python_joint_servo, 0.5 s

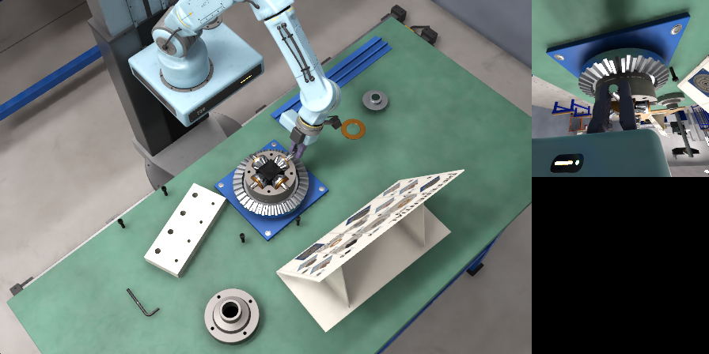R joints -20 34 -17 102 -33 58 92, 566 1 94, 0 -38 -93, 100 1 0, 13. Torso joints 488. Base. Camera 1176 -578 1453, -39 30 -87, 66 75 -4
arm.servo_j([-0.354, 0.588, -0.294, 1.773, -0.568, 1.005, 1.604])
arm.gripper.move(0.013)
torso.move(0.488)
base.move(0.000, 0.000, 0.000)

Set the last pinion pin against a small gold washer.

arm.servo_j([-0.342, 0.589, -0.294, 1.773, -0.563, 1.002, 1.595])
arm.gripper.move(0.009)
